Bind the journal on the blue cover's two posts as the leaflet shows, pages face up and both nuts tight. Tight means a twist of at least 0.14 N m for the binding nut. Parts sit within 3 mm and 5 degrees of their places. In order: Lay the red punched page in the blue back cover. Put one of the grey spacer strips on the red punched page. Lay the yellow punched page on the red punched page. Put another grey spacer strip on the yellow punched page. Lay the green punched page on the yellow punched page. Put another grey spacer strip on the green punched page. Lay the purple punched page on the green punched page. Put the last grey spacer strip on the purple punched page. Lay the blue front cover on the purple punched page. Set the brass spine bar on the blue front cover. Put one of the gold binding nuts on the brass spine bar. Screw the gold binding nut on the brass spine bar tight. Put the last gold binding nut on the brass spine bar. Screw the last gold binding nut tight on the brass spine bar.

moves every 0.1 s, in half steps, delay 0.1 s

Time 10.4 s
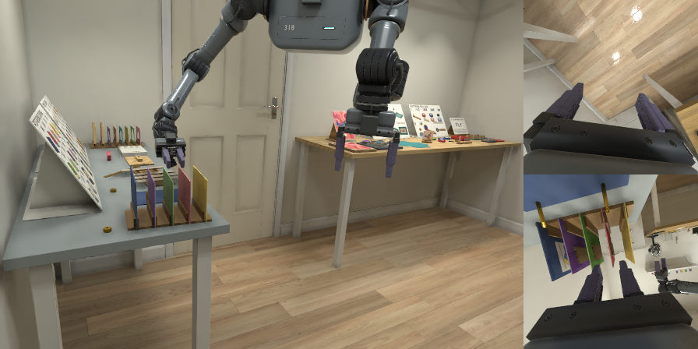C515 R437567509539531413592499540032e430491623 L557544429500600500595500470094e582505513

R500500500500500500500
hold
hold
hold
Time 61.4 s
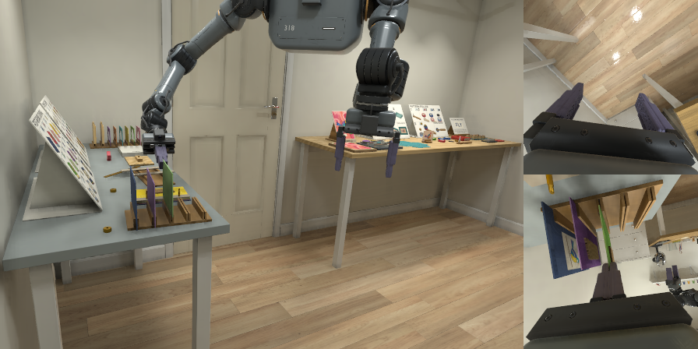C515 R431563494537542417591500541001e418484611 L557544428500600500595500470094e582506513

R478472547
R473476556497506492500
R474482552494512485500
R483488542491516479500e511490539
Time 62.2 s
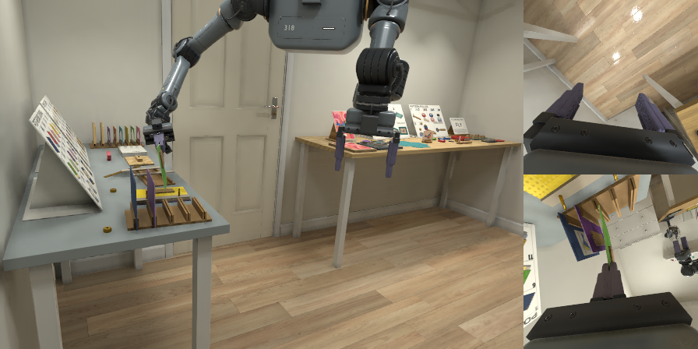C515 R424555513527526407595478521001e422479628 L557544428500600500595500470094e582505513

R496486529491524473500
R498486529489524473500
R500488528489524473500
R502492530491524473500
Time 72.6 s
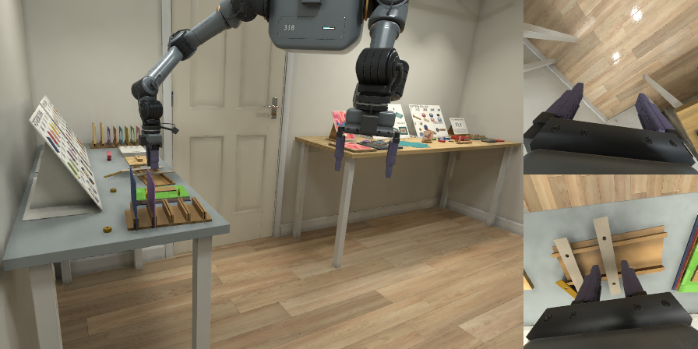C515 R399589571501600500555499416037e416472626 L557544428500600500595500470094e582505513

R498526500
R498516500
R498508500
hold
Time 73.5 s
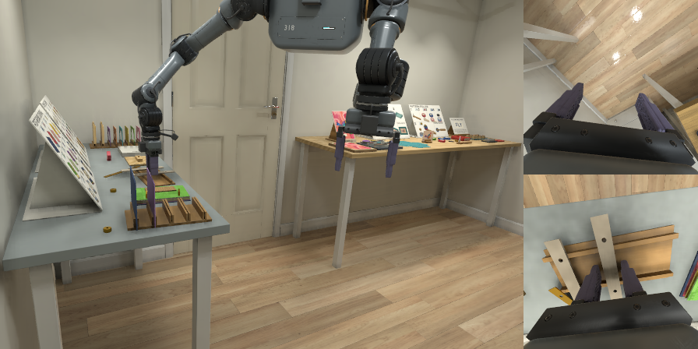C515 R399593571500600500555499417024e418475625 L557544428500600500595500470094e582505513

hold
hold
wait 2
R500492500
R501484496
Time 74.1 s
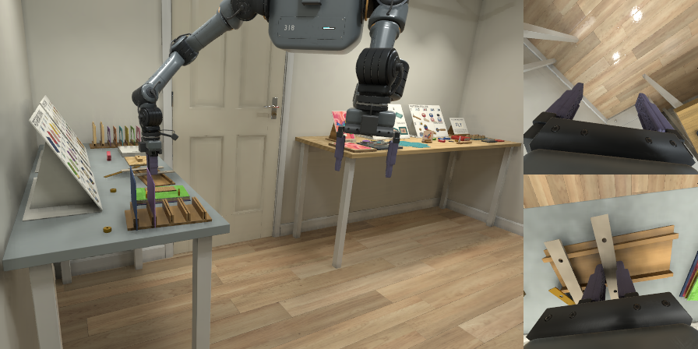C515 R399592571500600500555499417023e418475625 L557544428500600500595500470094e582505513

R506476483500502500500
R514474464500504500500
R525478442500506500500
R535482425500506500500
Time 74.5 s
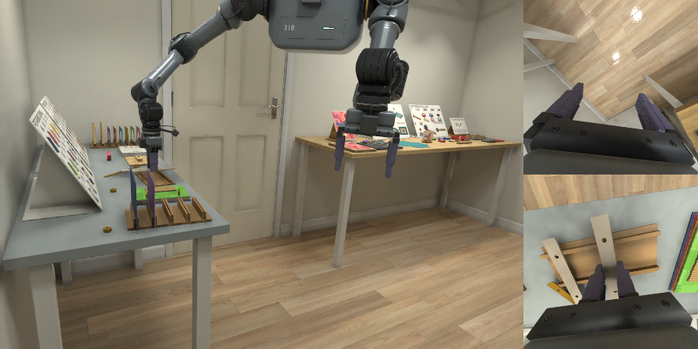C515 R402587563500600499553499415023e417476623 L557544429500600500595500470094e582505513

R542484414500506500500
R543486412500508500500
R543488412500508500500
R543490410502506500500
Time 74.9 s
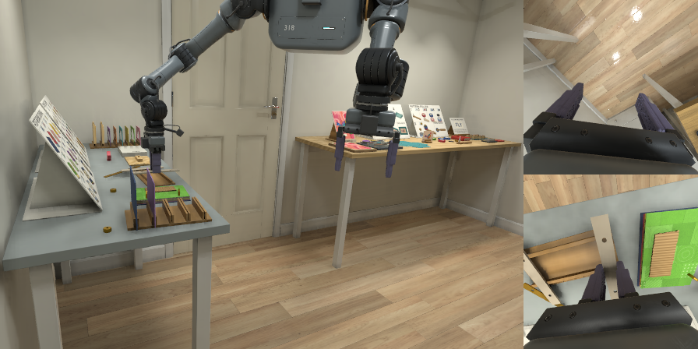C515 R411584544500600499548499412023e420485612 L557544428500600500595500470094e582505513

R541494406502506500500
R541496406500506500500
R539498412500506502500
R536500421500506502500
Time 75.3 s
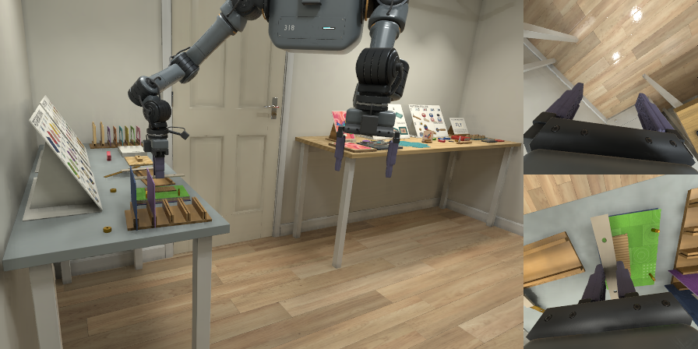C515 R420583524500600500544500410023e425494595 L557544428500600500595500470094e582505513

R528506436500506500500
R521510455
R511508476
R505504491
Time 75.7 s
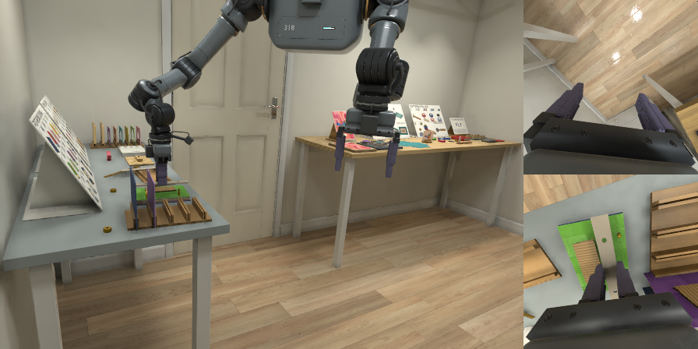C515 R425584513500600500541500409023e428498585 L557544428500600500595500470094e582505513

hold
hold
hold
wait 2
R505502489500502500500
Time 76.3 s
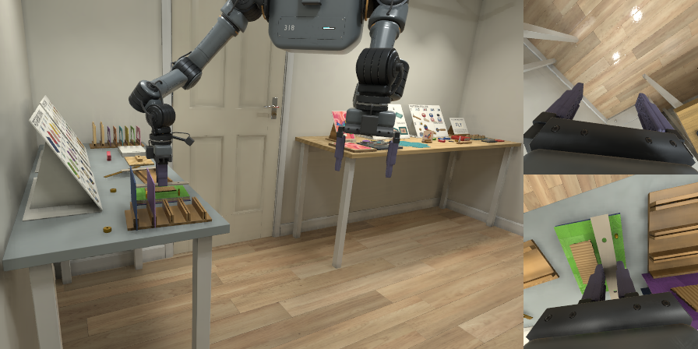C515 R425585513500600500541500409023e428498584 L557544428500600500595500470094e582505513

R509506479
R509504477
R504502483
R501506494
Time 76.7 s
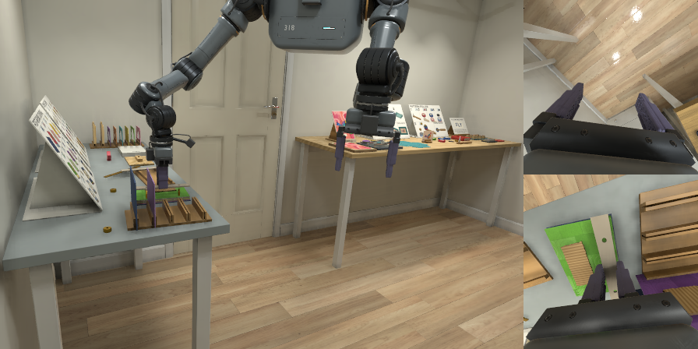C515 R426586509500600500541500409023e430498580 L557544428500600500595500470094e582505513

R502510500
R502512500
R502516500
R502520500
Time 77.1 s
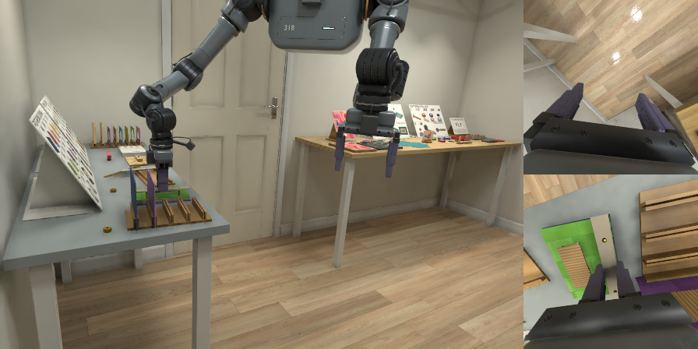C515 R426588509500600500541500409023e431499580 L557544428500600500595500470094e582505513

R500522500
R500518500
R500514500
hold
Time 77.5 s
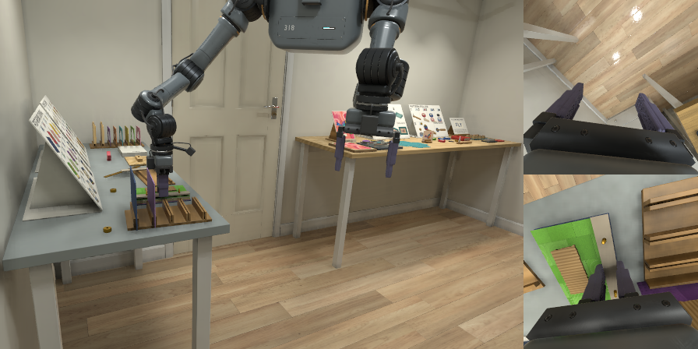C515 R426592509500600500541500409023e432500579 L557544428500600500595500470094e582505513

hold
hold
R498500500500500500515
R498500500500500500509
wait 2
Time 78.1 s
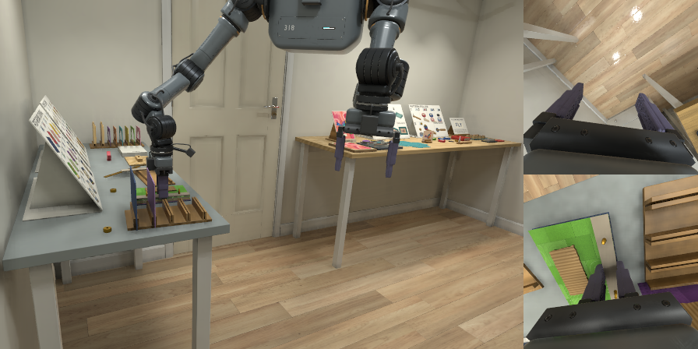C515 R426593509500600500541500409027e432500580 L557544428500600500595500470094e582505513

hold
hold
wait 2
R502494500
R500484500
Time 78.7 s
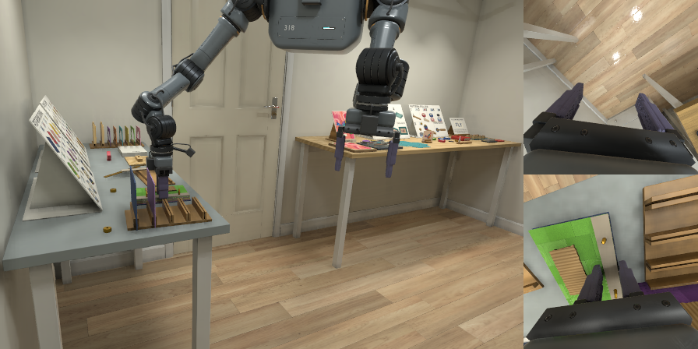C515 R426593509500600500541500409032e432500580 L557544428500600500595500470094e582505513

R498472498498496500500
R496464499492490503500
R494468497487484506500
R492480497481478506500
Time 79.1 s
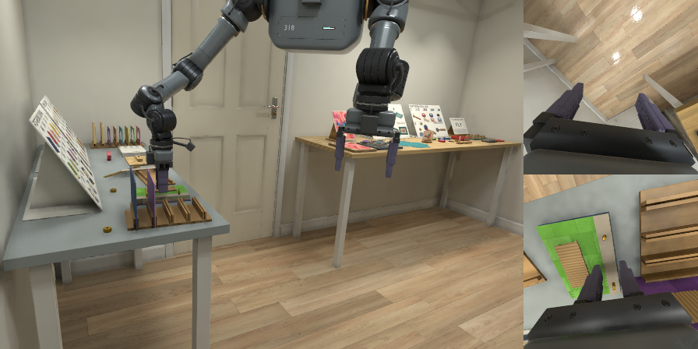C515 R426586508498600496545497411032e429498585 L557544428500600500595500470094e582505513

R491486495477474507500
R489486495477472509500
R489486495477472509500
R489486495477472509500
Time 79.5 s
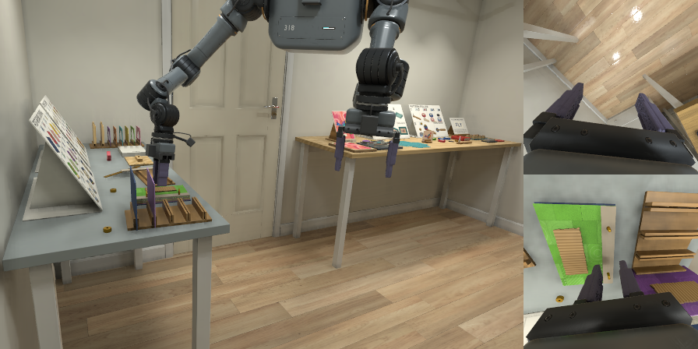C515 R423583507494598479563487423032e424494596 L557544428500600500595500470094e582505513

R490486497475472509500
R490484497475472507500e473464544
R490482497477472507500
R489480495477472509500
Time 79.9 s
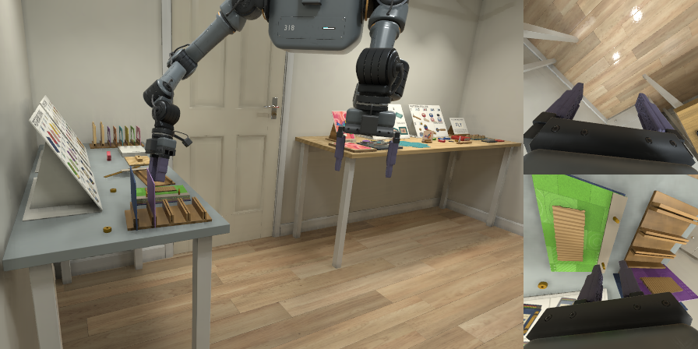C515 R421579507494592461579480442032e418486605 L557544429500600500595500470094e582505513

R491482495475472509500
R490484497475474509500
R490482497477474509500
R489480495477472509500
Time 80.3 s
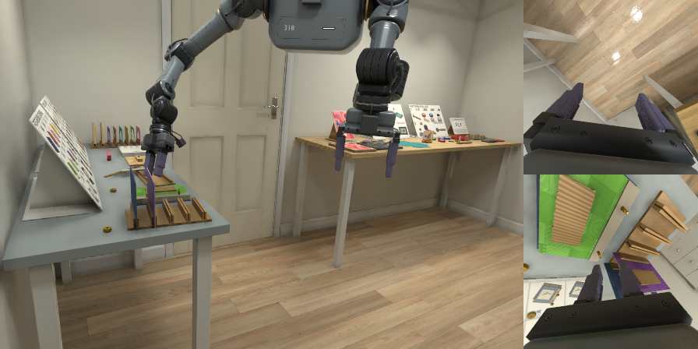C515 R419575506498583444590477463032e416480612 L557544429500600500595500470094e582505513

R491480495475472507500
R494482499477472507500
R494482497477472509500
R495484495475472509500
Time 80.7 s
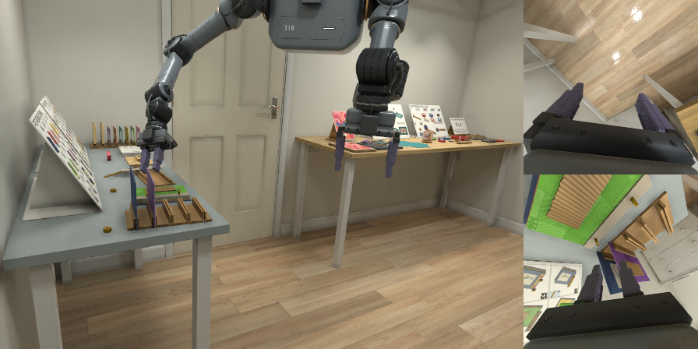C515 R417571505507572431597479488032e414476614 L557544429500600500595500470094e582505513

R497486494475474509500
R497486494477474509500
R495484495477472509500
R495484493477472509500
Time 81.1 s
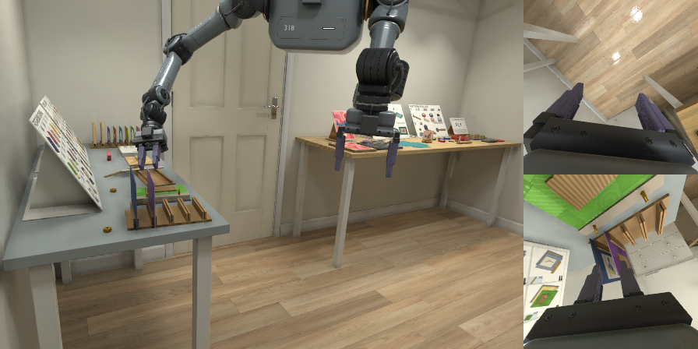C515 R416568503518559421598486512032e414476615 L557544428500600500595500470094e582505513

R497486492477472507500
R501488492477474507500
R501492490481478506500
R505498489485482506500
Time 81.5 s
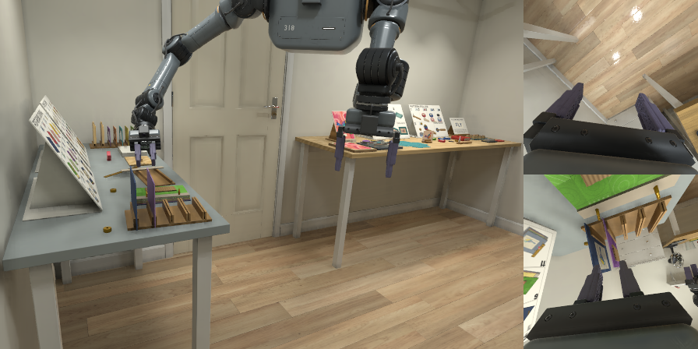C515 R416565502531546417594496533032e414478611 L557544428500600500595500470094e582505513

R505500489490488503500
R505502491
R501502494
R500502498500500500500
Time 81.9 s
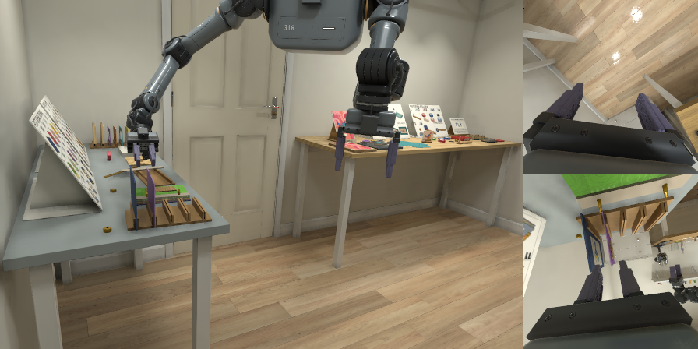C515 R417565500536542417592500540032e414480609 L557544428500600500595500470094e582505513

R500500500
hold
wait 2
R505504493
R508508485
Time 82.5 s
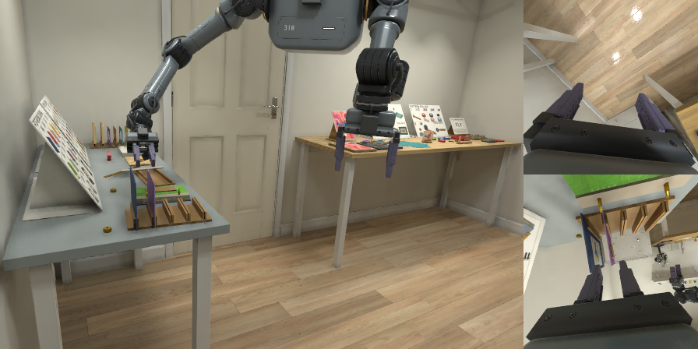C515 R417565499536542417592500540032e414480608 L557544428500600500595500470094e582505513

R515516474
R516520466500498500500
R516518466
R513514472
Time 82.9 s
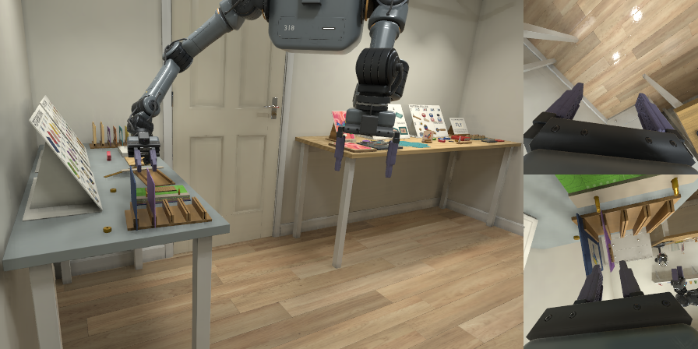C515 R420568493537542417591500541032e417485602 L557544428500600500595500470094e582506513

R508510483
R505506489
R501502496
hold
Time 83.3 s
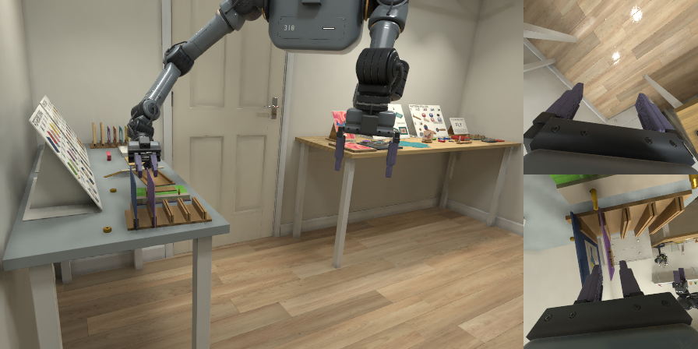C515 R421570490537542417591500541032e418487600 L557544428500600500595500470094e582505513

R498500500500500502468
hold
hold
hold
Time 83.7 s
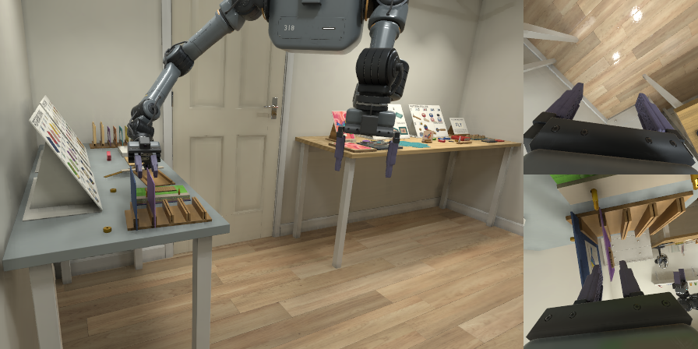C515 R421570490537542417591501541032e418487600 L557544428500600500595500470094e582505513

hold
hold
R500498500
R500494502
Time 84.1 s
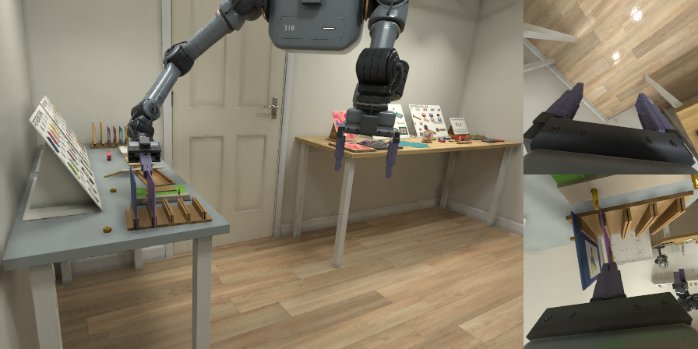C515 R421570489537542417591501541001e418487600 L557544428500600500595500470094e582505513

R500488502
R502482502
R502478502
R502482500
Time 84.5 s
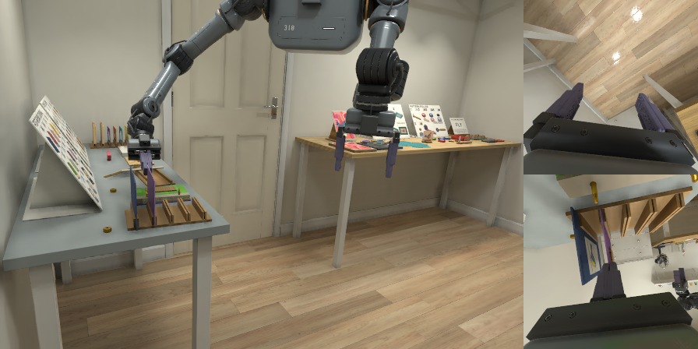C515 R421567490537543417591501541001e416484602 L557544428500600500595500470094e582505513

R500488500
hold
R500498500
hold
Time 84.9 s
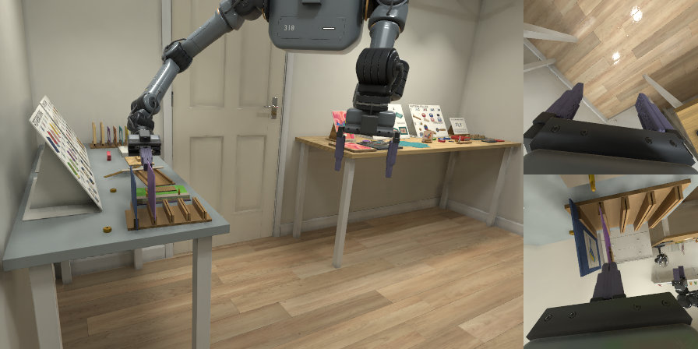C515 R421565490537543417591501541001e416483603 L557544428500600500595500470094e582505513

R500500500500500498500
hold
R502500500
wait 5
R500494502
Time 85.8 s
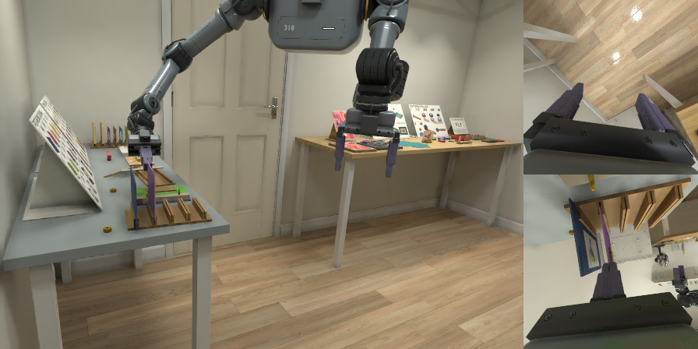C515 R421565490537542417591501541001e416484603 L557544428500600500595500470094e582505513

R497484508
R485474528
R476470547500502498500
R471474560497506492500
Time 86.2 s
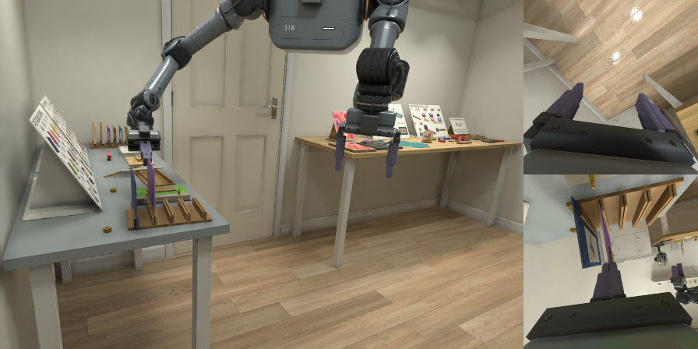C515 R419560496536542417592500540001e413478609 L557544428500600500595500470094e582505513

R476484564494510487500
R484492552492518481500e507490543
R495494541491522475500e519506542
R502496532489524473500e529520541
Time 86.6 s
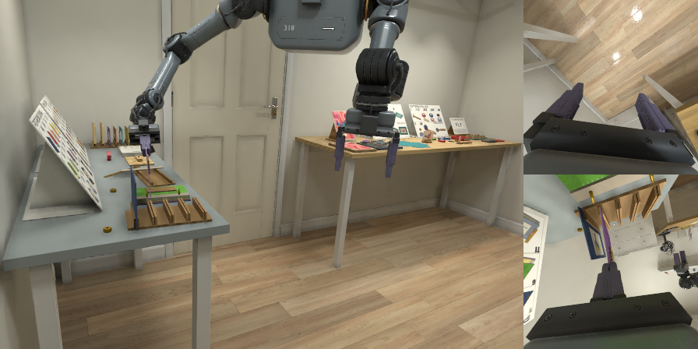C515 R415557507531533411595489529001e415475618 L557544428500600500595500470094e582506513

R507500527489524475500e535526540
R511502525491524475500
R511504525491524473500
R511504525489524473500
